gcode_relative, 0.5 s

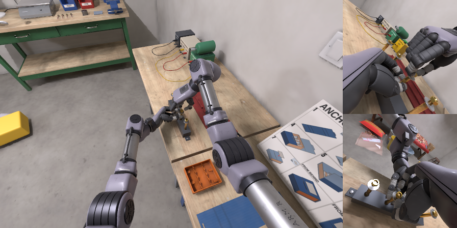R 662 -188 901, 0 0 -100, 8 100 0, 13, tips 15 27 109, 23 66 109, 5 44 74, -11 40 66, -27 38 59. L 662 -184 871, -24 -96 -16, -97 25 0, 5, tips 15 -36 124, 21 -56 124, 5 -56 125, -12 -43 56, -28 -41 51. Base. Head -16 52. Camera 233 -20 1457, 60 -17 -78, -27 -96 0

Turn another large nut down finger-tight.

T1 G91 G1 X0.0 Y0.0 Z0.0 A0.0 B0.0 C0.0 S6.3
T1 M100 (thumb) 0.5 4.4 0.4
T1 M100 (index) 0.4 -5.6 0.1
T2 G91 G1 X0.0 Y0.0 Z0.0 A0.0 B0.0 C0.0 S0.0
